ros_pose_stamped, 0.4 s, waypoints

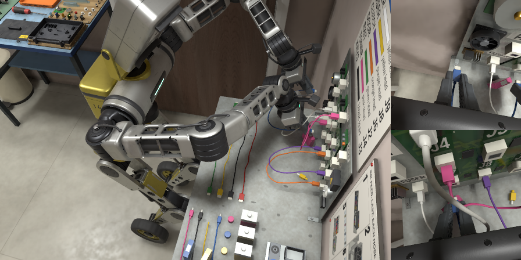R 573 73 88, 57 4 -82, 7 -100 0, 13. L 555 218 120, 58 4 -82, 7 -100 0, 12. Base. Camera 491 -594 939, -25 54 -81, 94 32 -8
right_pose: {position: {x: 0.5727, y: 0.0728, z: 0.0881}, orientation: {x: -0.954, y: -0.032, z: -0.298, w: 0.009}}
right_gripper: {position: 0.0125}
left_pose: {position: {x: 0.5554, y: 0.2176, z: 0.1204}, orientation: {x: -0.952, y: -0.032, z: -0.303, w: 0.012}}
left_gripper: {position: 0.0124}
base: {forward: 0.0000, left: 0.0000, turn_left: 0.000}

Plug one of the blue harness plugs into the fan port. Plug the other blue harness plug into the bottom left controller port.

right_pose: {position: {x: 0.5836, y: 0.0688, z: 0.0875}, orientation: {x: -0.954, y: -0.030, z: -0.299, w: 0.009}}
right_gripper: {position: 0.0002}
left_pose: {position: {x: 0.5563, y: 0.2143, z: 0.1135}, orientation: {x: -0.952, y: -0.033, z: -0.303, w: 0.011}}
left_gripper: {position: 0.0000}
